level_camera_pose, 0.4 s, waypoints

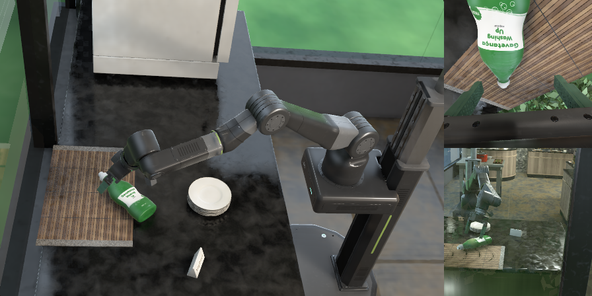R -154 1365 1254, -39 90 21, -53 -3 -84, 110. Camera 1467, 9 69 72, 99 -13 0
R462841563461590521447497416110

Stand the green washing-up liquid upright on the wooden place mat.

R469846566497600502437500422110
